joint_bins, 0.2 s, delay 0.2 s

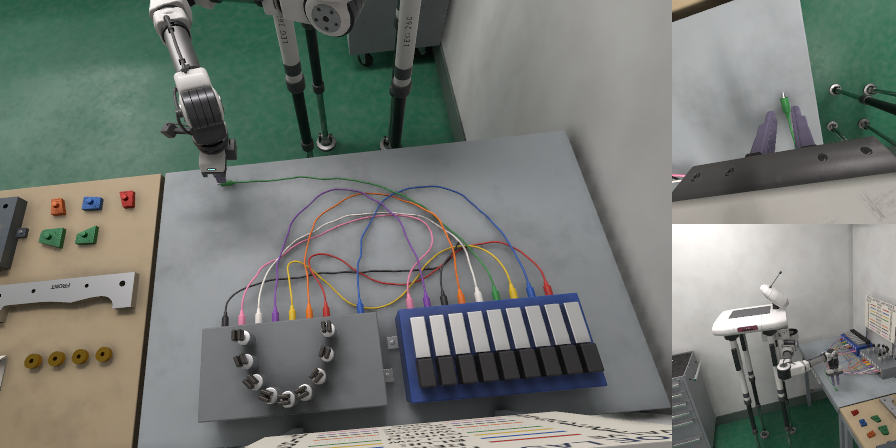R joints 105 89 -91 134 79 -93 109, 520 -252 59, 3 -17 -98, -99 -17 0, 22. Torso joints 604. Base. Camera 945 106 824, -38 -10 -92, -10 99 -6

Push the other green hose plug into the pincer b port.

128 126 123 127 123 130 129 50 128 128 128 128
